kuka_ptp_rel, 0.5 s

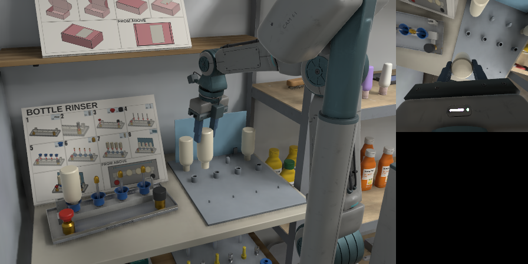R joints -7 1 10 103 0 66 -5, 475 125 211, 17 6 -98, 36 -93 0, 47. Torso joints 329. Base. Camera -457 497 633, 87 -33 -38, -35 -94 0

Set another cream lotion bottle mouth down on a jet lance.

PTP_REL {A1 -8.79, A2 7.58, A3 6.36, A4 -14.01, A5 -4.50, A6 6.83, A7 12.37}
GRIP(36.8)
